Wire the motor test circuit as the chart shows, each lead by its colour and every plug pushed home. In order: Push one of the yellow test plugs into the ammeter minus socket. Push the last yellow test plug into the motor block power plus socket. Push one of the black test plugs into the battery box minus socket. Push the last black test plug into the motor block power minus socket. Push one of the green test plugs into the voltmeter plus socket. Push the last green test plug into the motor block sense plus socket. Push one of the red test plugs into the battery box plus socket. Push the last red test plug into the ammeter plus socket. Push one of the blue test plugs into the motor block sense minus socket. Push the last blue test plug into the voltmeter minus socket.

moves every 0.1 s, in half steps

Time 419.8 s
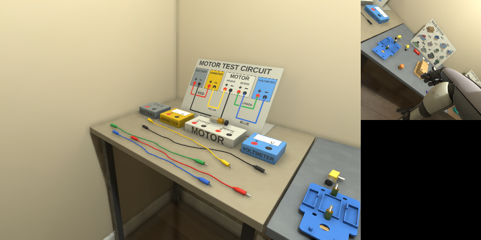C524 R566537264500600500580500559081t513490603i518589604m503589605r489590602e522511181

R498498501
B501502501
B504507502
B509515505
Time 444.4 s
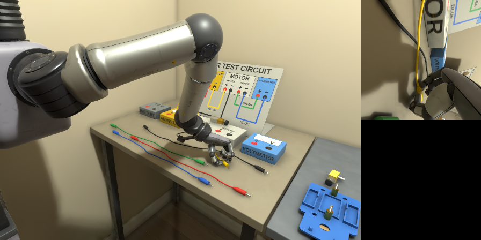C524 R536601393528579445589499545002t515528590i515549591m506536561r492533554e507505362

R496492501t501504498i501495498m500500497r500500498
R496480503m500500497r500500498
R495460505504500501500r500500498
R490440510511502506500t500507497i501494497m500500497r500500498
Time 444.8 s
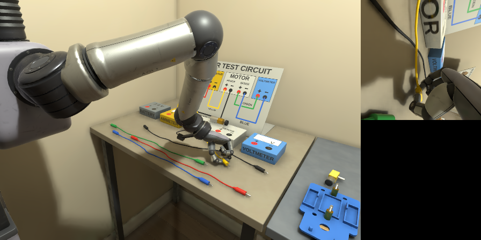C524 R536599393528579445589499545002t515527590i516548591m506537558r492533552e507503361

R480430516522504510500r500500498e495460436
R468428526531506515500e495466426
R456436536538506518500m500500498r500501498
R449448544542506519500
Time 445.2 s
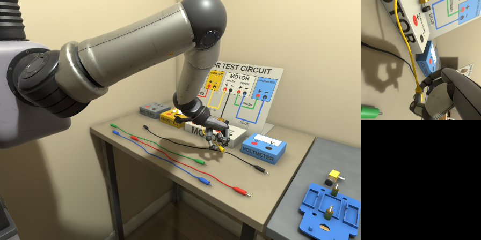C524 R531588397520588458590499543002t514528590i516548591m506537555r492534549e506497350

R445458548544506519500m500501498
R444464552544506519500r500501499
R442468553546506518500
R441470555546506518500
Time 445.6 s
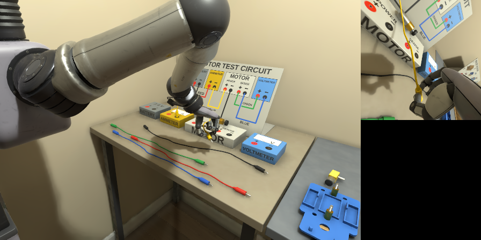C524 R521582406509598481592499540003t514528590i516548591m506537553r492535548e506496343

R441474555546506518500
R441476557546506518500t501507498r500501499
R441476559546506518500
R444478561546506518500
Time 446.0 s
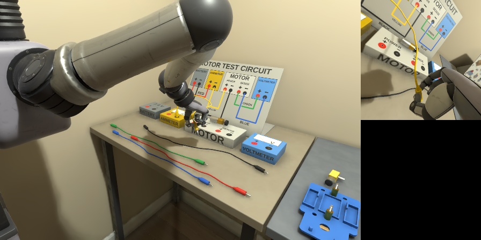C524 R511578416498600508593499536003t515528590i516548592m506538553r492536547e506498340

R450478564546508516500
R459478568546508516500t501507496i501493496e510524508
R470480574546506516500t501506497i501493497
R486484580547506514500
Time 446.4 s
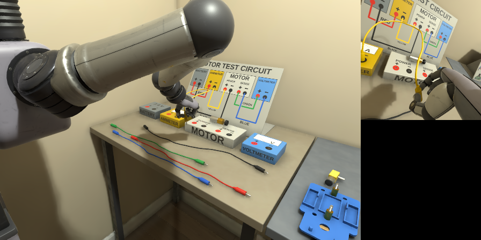C524 R504575427490595530595500532003t515528590i515548591m506538553r492536547e508501342

R504490582547506514500t501508496i502492496
R520496580547506514500t501510495i502491495
R534504575547506514500t501511494i502490494
R541510570549506512500t501512494i501489493
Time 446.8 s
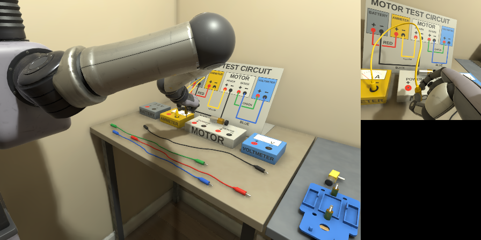C524 R506573443483580557596500528002t515528590i517548592m506538553r492536547e510507346

R544520565546506510500t501514493i501487492
R541534560540506509500t502514493
R535542549530504507500t503514493i500486491
R522546535519502505500
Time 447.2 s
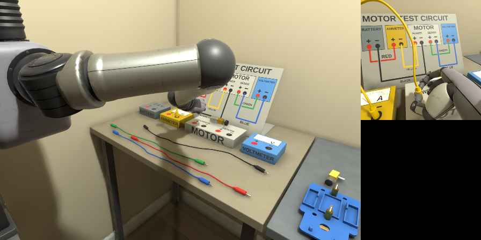C524 R512577454481564575597500525002t514528590i517548592m506538553r492536547e512517350

R513540518
R505526507t503514493i502487492
Rt502510495i502491495
Rt501507496i501493496
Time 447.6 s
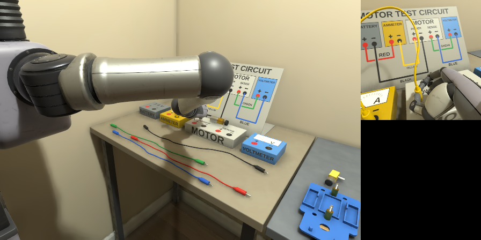C524 R514582456480560577597500525002t515528591i517548592m506538553r492536547e512521352

hold
hold
hold
hold
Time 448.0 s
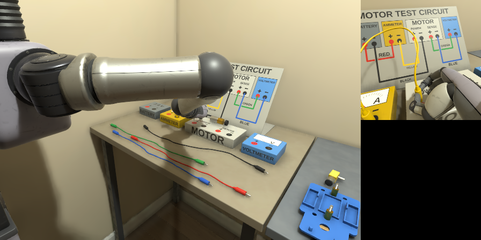C524 R514582456480560577597500525003t515527591i515548592m506538553r492536547e512522352

R498502498
R498506498502500502500
R498510498
R498510498
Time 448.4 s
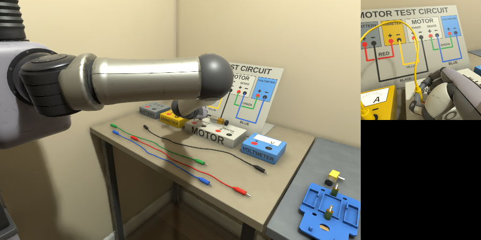C524 R514583456480559578597500525003t515527591i515548592m506538553r492536547e512522352

R498510498
R498510498
R498512498
R498512498
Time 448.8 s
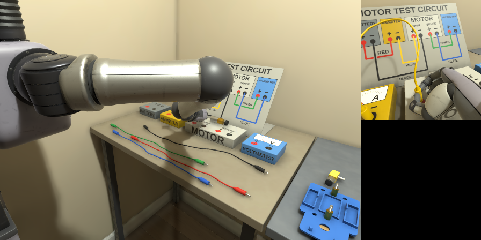C524 R514585456480559578597500525003t516527591i515548592m506538553r492536547e512524352

Rt500509496
R498510498t500510496i502491496
Rt500511495i502490495
Rt500513494i502489493
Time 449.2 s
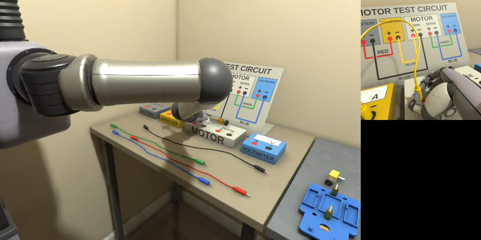C524 R514586455480559578597500525002t517528590i516548592m506538553r492536547e512524352

Rt499514493i501487492
Rt499515492i502486491
R498502500
R500496500
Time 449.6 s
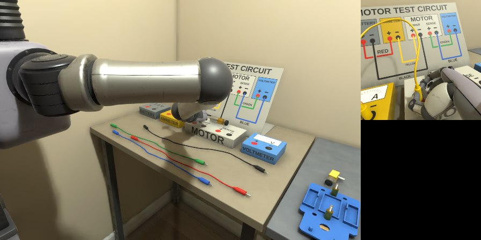C524 R514586455480559578597500525002t517528590i517548592m506538553r492536547e512524352

R498492498
R498486498
R496484499t500513493i503488493
Rt499509496i502492496
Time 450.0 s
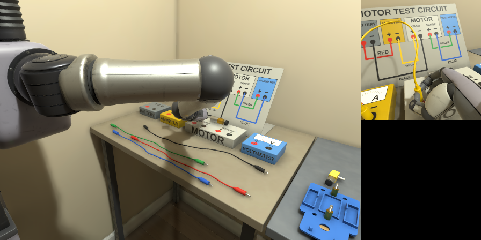C524 R514584455480559578597501525002t516528591i515548592m506538553r492536547e512523351

R498492500t499507497i501493497
Ri501493496
hold
R498498500
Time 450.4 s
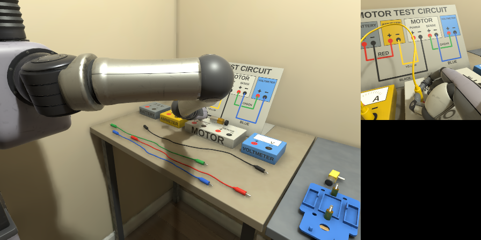C524 R514583455480559578597501525002t515528591i515548592m506538553r492536547e512522351

hold
R498500502502500498500
R498502511503500491500
R497504515504500487500
R496508513
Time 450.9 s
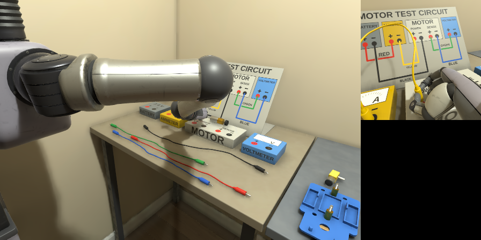C524 R514584456482559579597497525002t515528591i515548592m506538553r492536547e512523353

R497510507
R498508502
R500508500
R500506498e501512496
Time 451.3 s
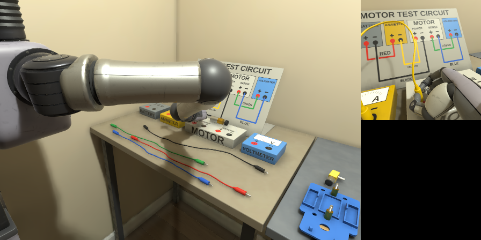C524 R514585457483559579597495525002t515528591i515548592m506538553r492536547e512525354

R499508496i502492495
R501508494i502493496
R501508492t500508496i502492495
Rt499510495i501490494
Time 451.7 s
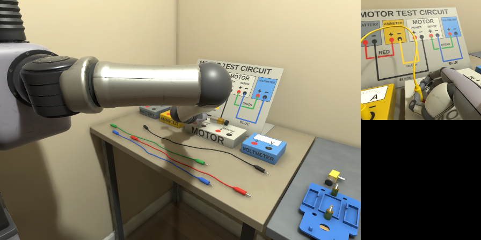C524 R514586456483559579597494525002t516528591i517548592m506538553r492536547e512526353

Rt499512494i501489493
Rt499513493i502488492
Rt500515492i503487491
Ri502486491
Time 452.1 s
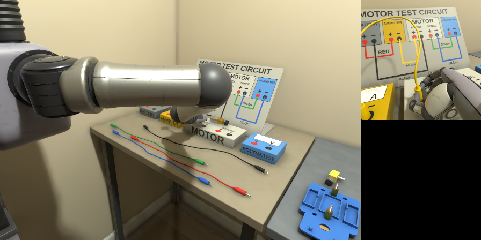C524 R515587456483558579597494525002t516528591i516548592m506538553r492536547e512526352

hold
hold
hold
R498506500t500518489i503483488
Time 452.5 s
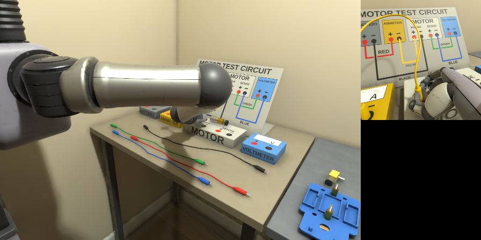C524 R515587456483558579597494525002t516528591i516548592m506538553r492536547e512526352

R498514498t500520488i503482487
R497520496
R499522496
R499526496
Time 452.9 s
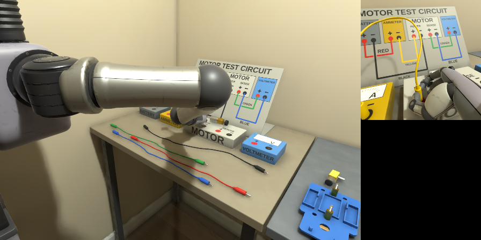C524 R515588456483558580597494525002t517528591i516548592m506538553r492536547e512527353

R498526498
R498522498
R498522498
hold
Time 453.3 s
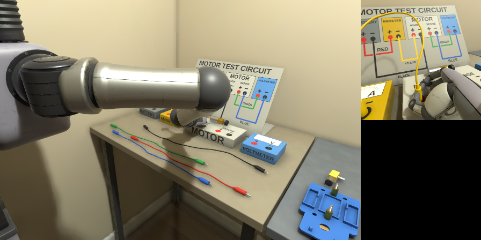C524 R515589456484558580597494525002t517528591i516548592m506538553r492536547e512528353

hold
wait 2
R498514500
R500508500t500515492i502485491
R500504500t500505498i501495498
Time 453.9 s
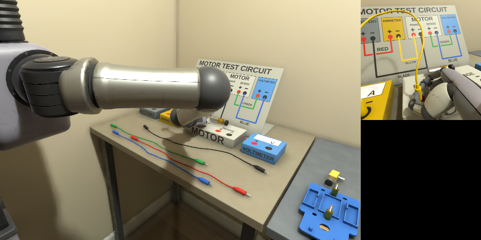C524 R515589456483558580597494525002t518528590i516548592m506538553r492536547e512528353

Rt500499500i500501500
R498502500t500498500i500502500
R498498500t499497500i499504500
R500492488t499496501i499505500
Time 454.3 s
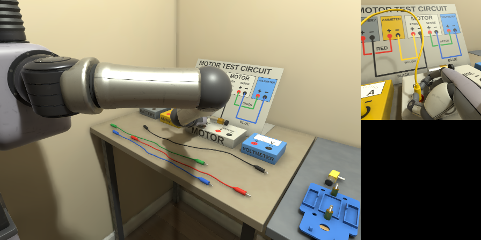C524 R515589455483559579597495525006t518525591i516550592m506538553r492536547e512528353

R505484471500498500500t498492500i499508500m500499504r500499504
R509474448498496498500t497495500i498507500m500499506
R505468436494492499500t498498499m500499506r500500505
R471474452487486498500t498501500m500500505r500499505
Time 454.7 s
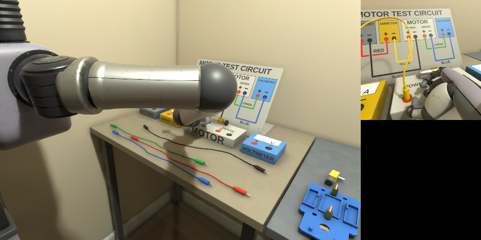C524 R516586447481560577596495527014t515520590i514558592m506536559r492535551e512525344

R429484480481480497500m500500504
R398496510477474496500r500499503
R385502528475472494500
R380508535474472492500
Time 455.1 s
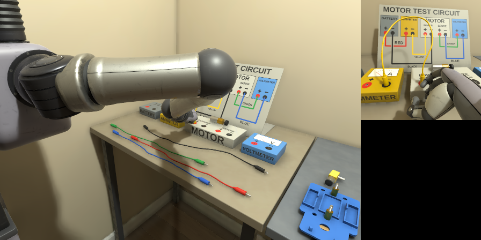C524 R500585448473570566591496541014t514521591i514558592m506536562r492534555e512519347

R379508538474472492500
R375510538474472490500e483464602
R375510538474472490500e474468608
R378512536476474490500
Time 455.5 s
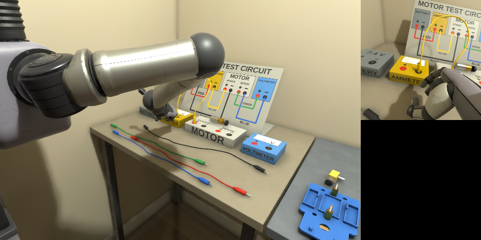C524 R479587453468580550583499556014t514521591i514558592m506536562r492534555e509513363

R386516534478476490500
R402518529482480491500
R417522523486484492500
R442532514
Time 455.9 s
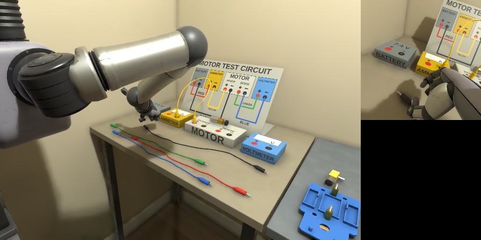C524 R465590457467586539577500564014t514521591i514558592m506536562r492534555e503510379

R463536509496494499500
R483528505
R492516501
hold
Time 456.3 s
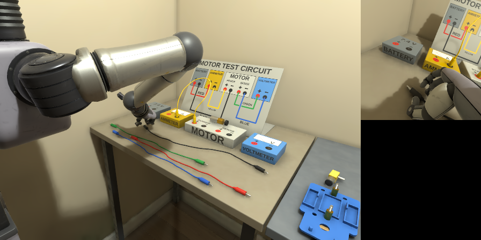C524 R460595458467587536575501566014t514521591i514558592m506536562r492534555e500513384

hold
hold
R503504504502510498500
R507508507502520498500
R510514510502526498500
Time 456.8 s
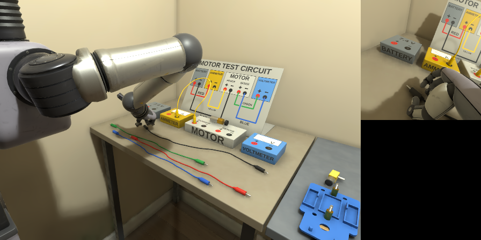C524 R461596458469587538578500562014t514521591i514558592m506536562r492534555e500514385

R510516510502528498500
R505522507502520500500e495528515
R503524504502512500500e496530511
R500524502
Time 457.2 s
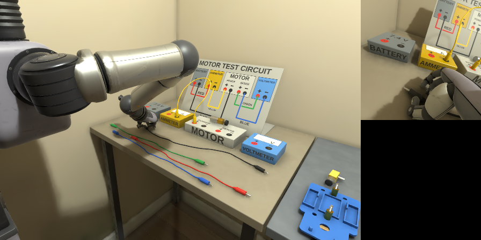C524 R463600460474587543585500552014t514521591i514558592m506536562r492534555e499518388

R498520500
R498512500
R498508500
hold
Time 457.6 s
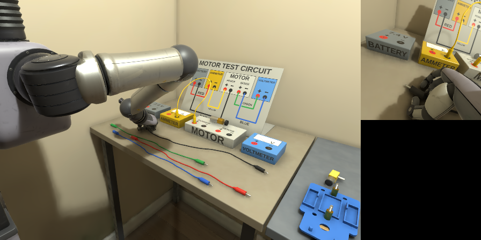C524 R463602460475587543586499552014t514521591i514558592m506536562r492534555e498521389

hold
hold
Rt500505500i501495500
R500502500
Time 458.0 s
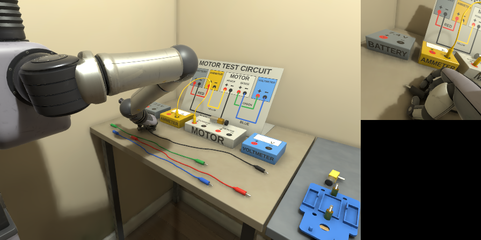C524 R463602460475586543586499552013t515521590i514557591m506536562r492534555e498521389

hold
R500500500i500495500
Ri500495500
Rt499501500i500495500
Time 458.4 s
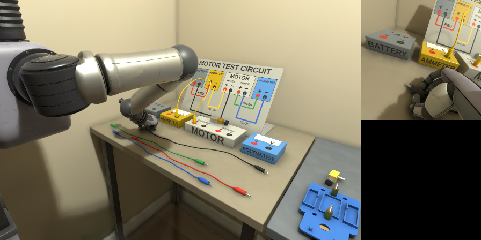C524 R463602460475587543586499552005t515526591i515551592m506536562r492534555e498521389

Rt499502500i500495500
Rt499501500i500497500
Rt500504498i501496498m500500499
Rt501509495i502491494m500500498r500500498
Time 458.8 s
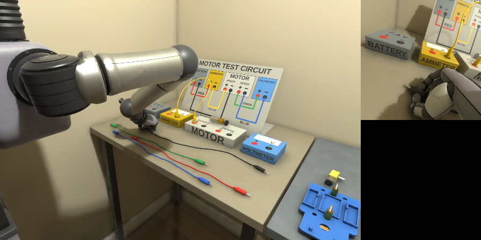C524 R463602460475587543586499552003t515527590i515548592m506536562r492534555e498521389

R498498500t501511494i502490493m500500497
R496484499t500506497i501494496r500500498
R495468497500498498500t500506498i501494498m500500497r500500498
R491452497493494495500r500500498
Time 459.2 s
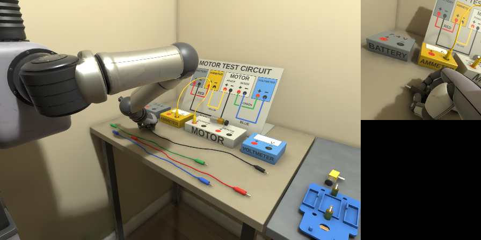C524 R462599460475587543585499552002t515527590i515547591m506536558r492534552e498519388

R487442498486490490500m500500497r500500498
R479442498477484486500r500500498
R473444499470478481500
R467450498468474477500t501506498m500500497r500500498e459432521
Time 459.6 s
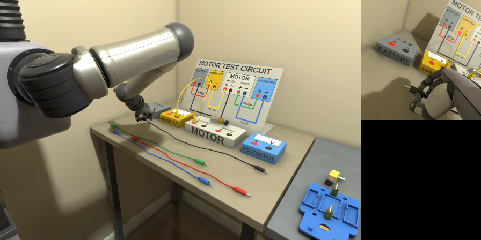C524 R460590459479593529580499560002t514527590i515547592m506536556r492534550e495508389

R461454499467474473500e452438527
R455460500467474473500
R450464503469474471500m500501499r500501498
R448468507470474471500
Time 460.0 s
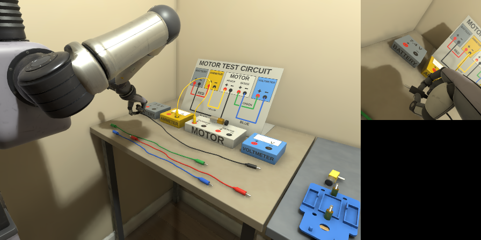C524 R453584458492599509570499572002t515527590i515547592m506537553r492535548e487499394

R447470511470474469500
R453472520472474468500
R458472530474474468500
R476476539474474468500
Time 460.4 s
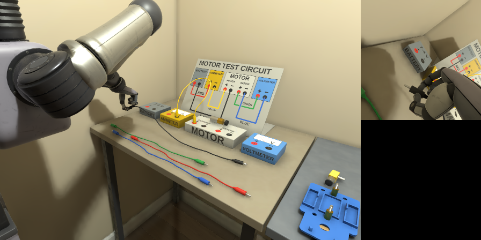C524 R446579461510599493558499581002t515527590i515547592m506537553r492535547e475494401

R494480546476474466500
R513484549478474465500
R523488551479472463500
R529492548481472463500
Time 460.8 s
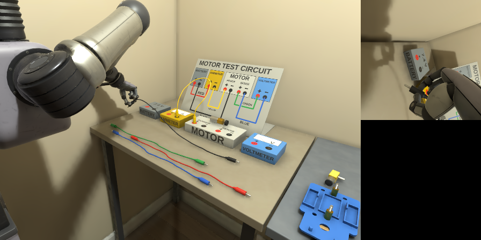C524 R448577469532593484545500589002t515527590i515547592m506537553r492535547e466495405

R531494547483472462500t502507497i502493496r500501499
R533494547485474462500t502508496i502492495e479530522
R530494545485474462500t502510496i502491494e494544521
R532496545487474460500t501511495i501489493e502554522
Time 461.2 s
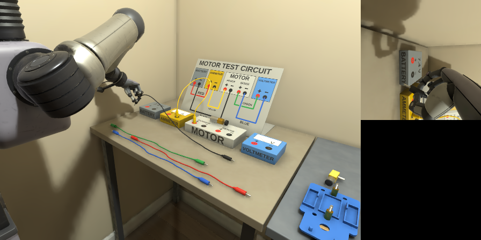C524 R454576476552584483532500595002t516528590i518547592m506537553r492536547e462499409

R533496547489474459500t501513494i500488492e503558520
R533498547491474459500t502514493i499487491e503556516
R532500545493474459500e504558513
R534502543493474459500e506554509
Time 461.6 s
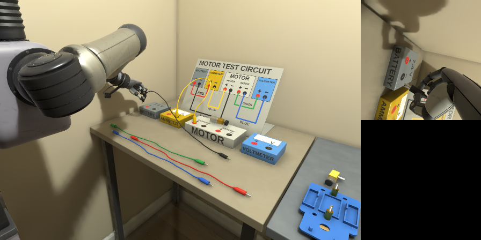C524 R460575486574566488516500599001t515528590i517547591m506537553r492536547e463509412

R536504540495474458500e506554509
R536510540495476462500e499546508
R534518541498480468500e495546507
R528528534500486480500e497550507
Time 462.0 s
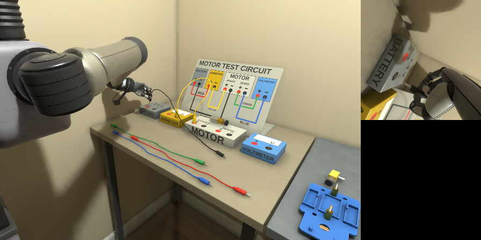C524 R467576493587549497503500600001t515528590i517547591m506537553r492536547e463517414

R521532525e499548504
R511526514t503512494i501489493m500501499
Rt502507497i500493496
R500504500t502506498i500495497
